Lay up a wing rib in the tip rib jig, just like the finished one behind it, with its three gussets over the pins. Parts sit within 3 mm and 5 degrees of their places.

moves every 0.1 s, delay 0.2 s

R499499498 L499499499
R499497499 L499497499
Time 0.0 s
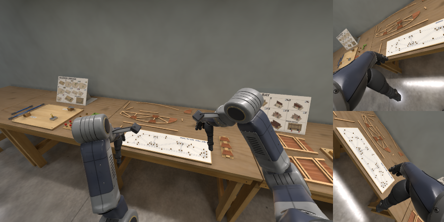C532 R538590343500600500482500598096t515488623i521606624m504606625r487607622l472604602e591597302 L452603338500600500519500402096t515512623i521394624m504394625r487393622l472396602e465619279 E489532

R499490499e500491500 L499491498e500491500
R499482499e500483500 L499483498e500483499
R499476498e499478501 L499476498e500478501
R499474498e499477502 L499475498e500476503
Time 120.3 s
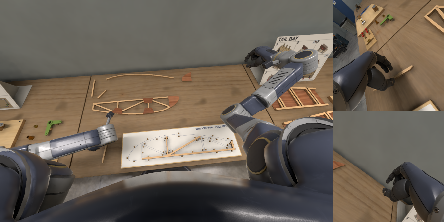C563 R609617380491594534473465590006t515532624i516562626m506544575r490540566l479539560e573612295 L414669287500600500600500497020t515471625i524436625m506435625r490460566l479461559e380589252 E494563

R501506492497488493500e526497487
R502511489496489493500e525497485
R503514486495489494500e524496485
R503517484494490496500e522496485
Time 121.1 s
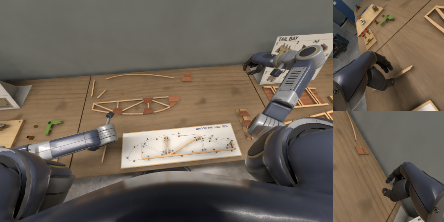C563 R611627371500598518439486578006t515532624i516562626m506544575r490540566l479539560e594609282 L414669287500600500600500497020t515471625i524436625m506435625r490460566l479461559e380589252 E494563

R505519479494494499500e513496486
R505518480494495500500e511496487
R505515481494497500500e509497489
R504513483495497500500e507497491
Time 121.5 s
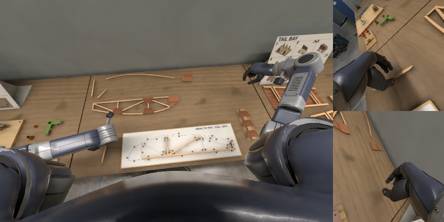C563 R613636361501600508432495573006t515532624i516562626m506544575r490540566l479539560e599607275 L414669287500600500600500497020t515471625i524436625m506435625r490460566l479461559e380589252 E494563

R503511486496498501500
R502508489497499501500e505498494
R501505492498499500500
R501502495
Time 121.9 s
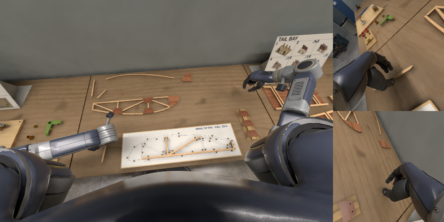C563 R615642355500600501429499571006t515532624i516562626m506544575r490540566l479539560e602607272 L414669287500600500600500497020t515471625i524436625m506435625r490460566l479461559e380589252 E494563

hold
hold
hold
L500502498
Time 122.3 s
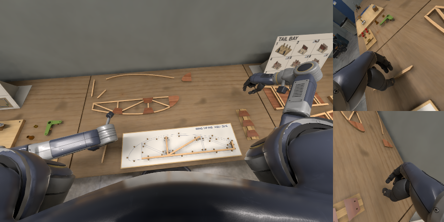C563 R615643353500600500429500570006t515532624i516562626m506544575r490540566l479539560e602607271 L414669287500600500600500497020t515471625i524436625m506435625r490460566l479461559e380589252 E494563

L500504498e503507493
L500508499
L500511499e505511492
L500512499
L500511499e505511492
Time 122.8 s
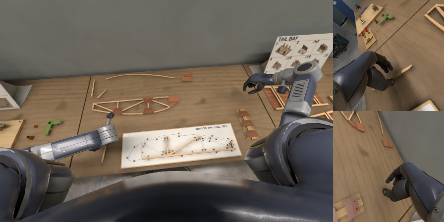C563 R615643353500600500429500570006t515532624i516562626m506544575r490540566l479539560e602607271 L414671287500600500600500497020t515471625i524436625m506435625r490460566l479461559e381593249 E494563

L500509499
L500506499e504508492
hold
hold
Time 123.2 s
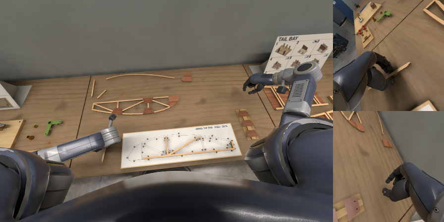C563 R615643353500600500429500570006t515532624i516562626m506544575r490540566l479539560e602607271 L415676287500600500600500497020t515471625i524436625m506435625r490460566l479461559e383596246 E494563

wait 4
L499501499
hold
Lt501500499
hold
hold
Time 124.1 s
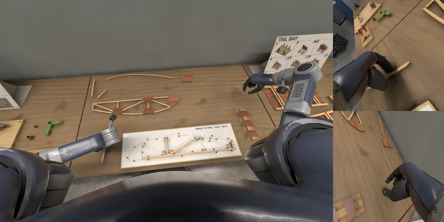C563 R615643353500600500429500570006t515532624i516562626m506544575r490540566l479539560e602607271 L415676287500600500600500497020t515471624i524436625m506435625r490460566l479461559e383597245 E494563

Lt500497500i500504500m500505500
hold
Lt500497501i500505500m500505500
Lt500497501i500505500m500505500
Lt500496500i500505500m500505500
Lt500495500i500505500m500505500
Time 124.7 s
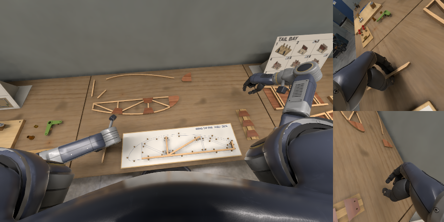C563 R615643353500600500429500570006t515532624i516562626m506544575r490540566l479539560e602607271 L415676287500600500600500497013t515468624i524440625m506441625r490460566l479461559e383597245 E494563

Lt500494500i500505500m500505500
Lt500496500i500506500m500503500
Lt500495498i499502499m500502499
L498501499t501491497i498503498m500503498r500499498l500500498
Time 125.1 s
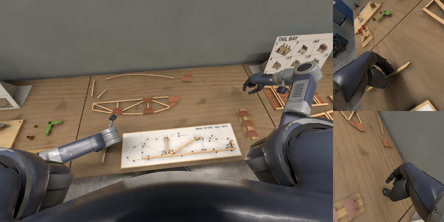C563 R615643353500600500429500570006t515532624i516562626m506544575r490540566l479539560e602607271 L415676287500600500600500497005t515466625i524445626m506446626r490460566l479461559e383597245 E494563

Lt501489496m500503498r500500497
L499500499t501489497i499505499m499505498r500500497l501500497
Li499505498r500500497
Li499506498r500500497l500500498
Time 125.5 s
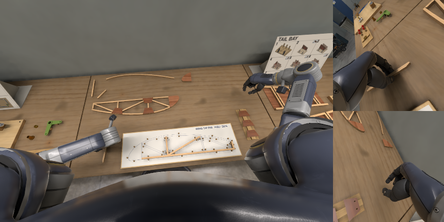C563 R615643353500600500429500570006t515532624i516562626m506544575r490540566l479539560e602607271 L414676287500600500600500497004t515464624i523445626m507446626r490460564l479460558e383597245 E494563

Lr500500497l500500498
hold
Li499505498r500499497l500499498
hold
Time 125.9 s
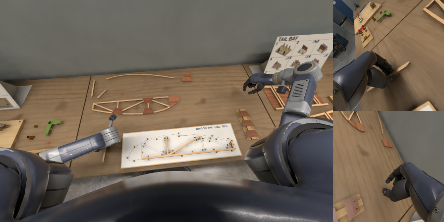C563 R615643353500600500429500570006t515532624i516562626m506544575r490540566l479539560e602607271 L414676287500600500600500497004t515465625i524446626m506446626r490460560l479460555e383597245 E494563

Lr500499498l500499498
hold
Lr500499498l500499498
L500496499
L500488499
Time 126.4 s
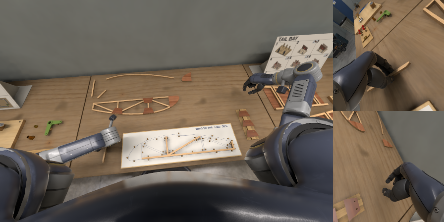C563 R615643353500600500429500570006t515532624i516562626m506544575r490540566l479539560e602607271 L415676287500600500600500497004t515464625i524446626m506446626r490459557l479459552e383597245 E494563

L500477500t500490497r499499499
L501464501
L510464500500503500500
L525476498500509500500e502502516
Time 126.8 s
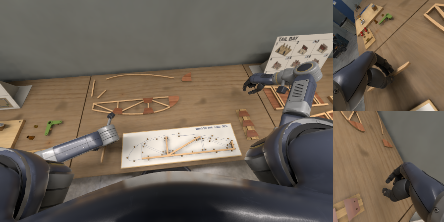C563 R615643353500600500429500570006t515532624i516562626m506544575r490540566l479539560e602607271 L415666287500600500600500497004t515465625i523446626m506446626r490458556l478458551e381594244 E494563

L537488498500514500500
L544496499500516500500
L544499500501515500500
L540500500501514500500e523519528
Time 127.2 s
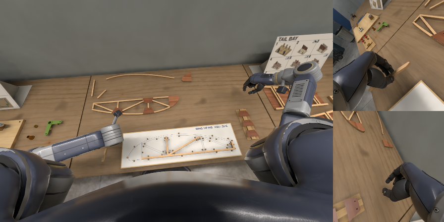C563 R615643353500600500429500570006t515532624i516562626m506544575r490540566l479539560e602607271 L430659287500600500598500479004t515465625i523446626m506446626r490458556l478458551e385598254 E494563

L538501500500513500500e523507543
R499499498 L538501499500514500500e527494561
L540501498500515499500e534489564
L542501498500515499500e543491558
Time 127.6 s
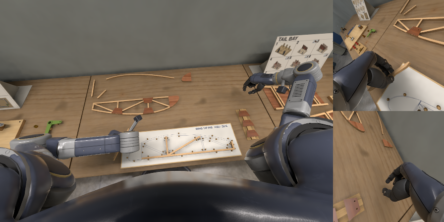C563 R615643353500600500429500570006t515532624i516562626m506544575r490540566l479539560e602607271 L447659288499600500591501459004t515465625i523446626m506446626r490458556l478458551e397602273 E494563

L545500499500515500500e550493549
L547498499500516500500e552495539
L547498498500517499500e551496529
L545499498500517499500e545498519
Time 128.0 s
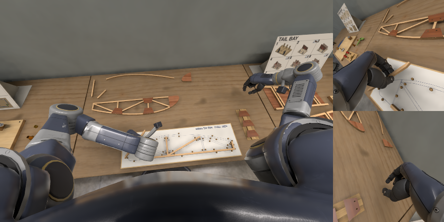C563 R615643353500600500429500570006t515532624i516562626m506544575r490540566l479539560e602607271 L467660287499600501579501439004t515464625i523446626m506446626r490458556l478458551e418599294 E494563

L543500500500516499500
L543501500500516499500e538500508
L544501499500517499500
L545500500500517499500e538496506
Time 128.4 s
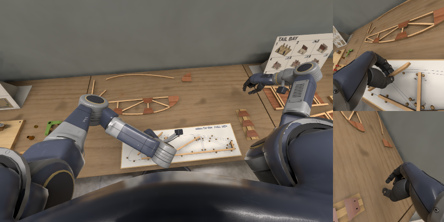C563 R615643353500600500429500570006t515532624i516562626m506544575r490540566l479539560e602607271 L487660287500600500561500421003t515464625i523446625m506446626r490458556l478458551e437599301 E494563

L546499500500516500500
L546499499500516500500t501490497m500506497r500499500e536492502
L544499498500517499500
L542500499500517499500
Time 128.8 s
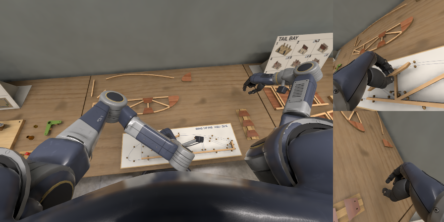C563 R615643353500600500429500570006t515532624i516562626m506544575r490540566l479539560e602607271 L507660287499600500540500408003t515464625i523446625m506446626r490457556l478458551e454597302 E494563

L541501500500516499500e528490500
L543500501501516499500
L545499499500516499500e529489497
L545498497500516499500
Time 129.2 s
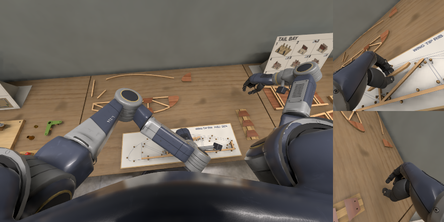C563 R615643353500600500429500570006t515532624i516562626m506544575r490540566l479539560e602607271 L527660287499600500515500401003t515464625i523446625m506446626r490457556l478458551e468593301 E494563

L545498497500516499500e526489494
L544499497500517499500
L543499497500517499500
L543500498500516499500e523491490
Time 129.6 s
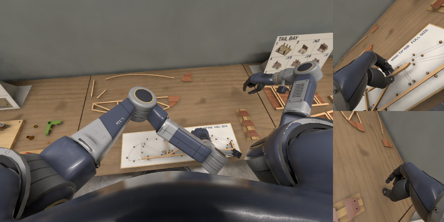C563 R615643353500600500429500570006t515532624i516562626m506544575r490540566l479539560e601607271 L547659286500600500490500400003t515464625i523446625m506446626r490457556l478458551e480588298 E494563

L544500500501516499500
L542505500501515499500
L537510499500514499500e519498485
L523514498500509499500
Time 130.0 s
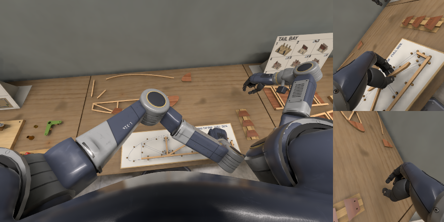C563 R615643353500600500429500570006t515532624i516562626m506544575r490540566l479539560e601607271 L567660286500600500467500406003t515464625i523446625m506446626r490457556l478458551e490586293 E494563

L507516499
L498513500
hold
hold
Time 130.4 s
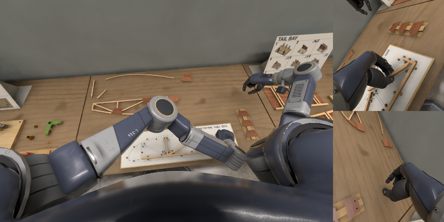C563 R615644353500600500429500570006t515532624i516562626m506544575r490540566l479539560e601607271 L573667286500600500459500409003t515464625i523446625m506446626r490457556l478458551e493587289 E494563

hold
hold
L500500499
L500500500
L500501500501500501500
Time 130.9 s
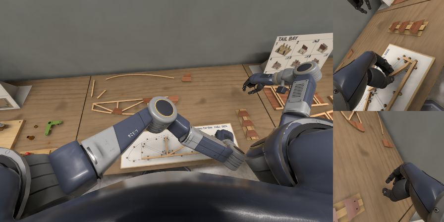C563 R615643353500600500429500570006t515532624i516562626m506544575r490540566l479539560e601607271 L573667286501600500460500409003t515464625i523446625m506446626r490457556l478458551e493588289 E494563

L500502500502499501500
L500502500
L499501500
L499500500
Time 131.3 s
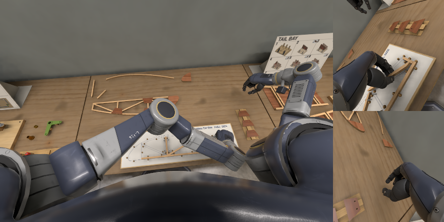C563 R615643353500600500429500570006t515532624i516562626m506544575r490540566l479539560e601607271 L574668286499600502460501408003t515464625i523446625m506446626r490457556l478458551e494588287 E494563

hold
hold
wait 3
L499499498500500501500
hold
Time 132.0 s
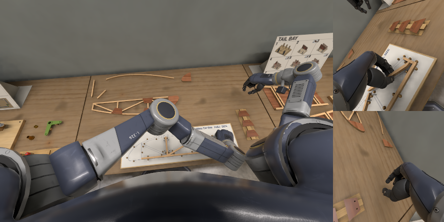C563 R615643353500600500429500570006t515532624i516562626m506544575r490540566l479539560e601607271 L574668287499600502460502408003t515464625i523446625m506446626r490457556l478458551e494588287 E494563

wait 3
L499500500
L499502500501500499500
L499504499
L499504498
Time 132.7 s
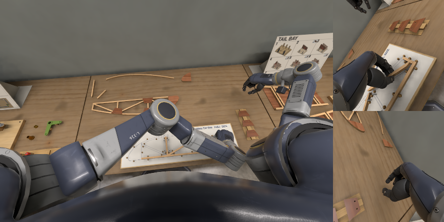C563 R615643353500600500429500570006t515532624i516562626m506544575r490540566l479539560e601607271 L574668287499600502460501408003t515464625i523446625m506446626r490457556l478458551e494588287 E494563

L499504498
L499504498
L499504498
L499503499i500504499m500506497
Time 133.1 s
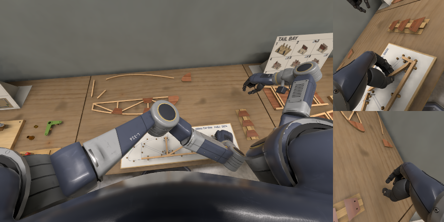C563 R615643353500600500429500570006t515532624i516562626m506544575r490540566l479539560e601607271 L574671287499600503460502408003t515464625i523446625m506446626r490457556l478458551e495589286 E494563

hold
L499500499
hold
hold
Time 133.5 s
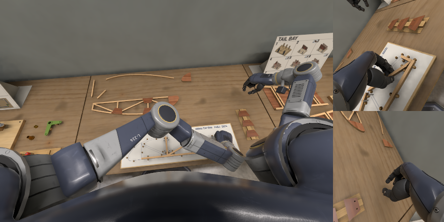C563 R615643353500600500429500570006t515532624i516562626m506544575r490540566l479539560e601607271 L574672286499600502460502408003t515464625i524446626m507446626r490457556l478458551e495590285 E494563

L499499499
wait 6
L500499499
hold
hold
hold
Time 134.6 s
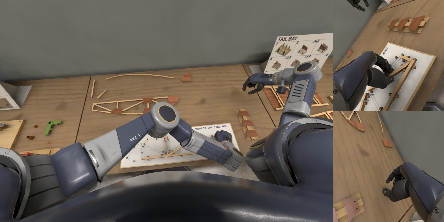C563 R615643353500600500429500570006t515532624i516562626m506544575r490540566l479539560e601607271 L574672287499600503460502408003t515465625i524446626m507446626r490457556l478458551e495590285 E494563

Lt501495498i499502499m499503498
Lt501500500i500501500m500501500
Lt500501500i500498500m500498500
Lt500502500i500497500m500497500
Lt500503500i500496500m500496500
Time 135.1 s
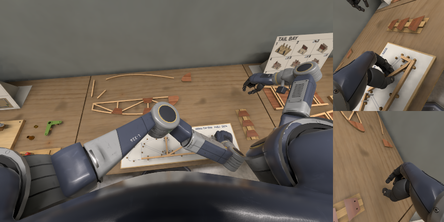C563 R615643353500600500429500570006t515532624i516562626m506544575r490540566l479539560e601607271 L574672287499600503460502408005t515466625i524445626m507446626r490457556l478458551e495590285 E494563

Lt500507500i500491500m500491500r500501502l500501501
Lt500503500i500493500m500493500r500503503l501503503
Lr500501505l501502505
Lr500501503l500501503
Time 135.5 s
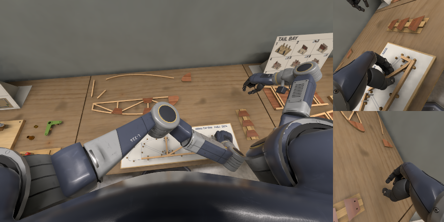C563 R615643353500600500429500570006t515532624i516562626m506544575r490540566l479539560e601607271 L574672287499600503460502408017t515471625i524438626m507438626r490458557l478459552e495590285 E494563

Li499500500r500499504l500500502
Lr500500504l500500502
hold
Lr500500502l500500502
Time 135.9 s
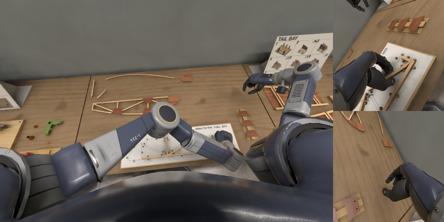C563 R615643353500600500429500570006t515532624i516562626m506544575r490540566l479539560e601607271 L574672287499600503460502408019t515471625i524436626m507436626r490459562l478461556e495590285 E494563

hold
Lr500501501l501500502
L499495499
L499487498r500501501
L497476500501499500500
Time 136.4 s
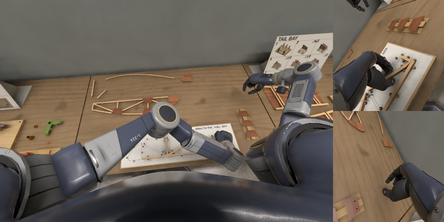C563 R615643353500600500429500570006t515532624i516562626m506544575r490540566l479539560e601607271 L574671286499600503460502408019t515471625i523436626m507436626r490459565l479461559e495590286 E494563

L492465502500498500500
L482468508500496500500e486487521
L467484516500493500500
L457496520500491500500e470500523
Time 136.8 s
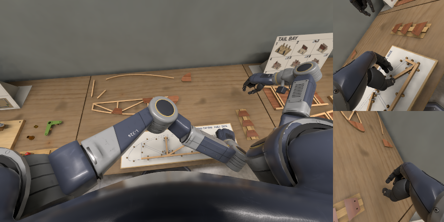C563 R615643353500600500429500570006t515532624i516562626m506544575r490540566l479539560e601607271 L572660288500600503462502407019t515471625i523436626m507436626r490460566l479461559e491585292 E494563

L454499519500490500500
L454500518500490500500
L455501519500490500500e466501515
L455500520500490501500
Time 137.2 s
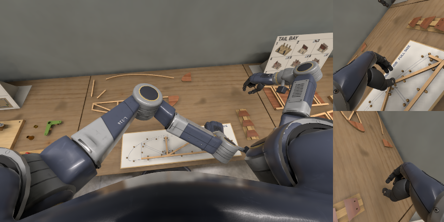C563 R615643353500600500429500570006t515532624i516562626m506544575r490540566l479539560e602607271 L554657296500600503475503403019t515471625i523436626m507436626r490460566l479461559e476586301 E494563

L455498521500490501500
L455499520500490500500e463499511
L454501519500491500500
L455501519500491500500e462497506
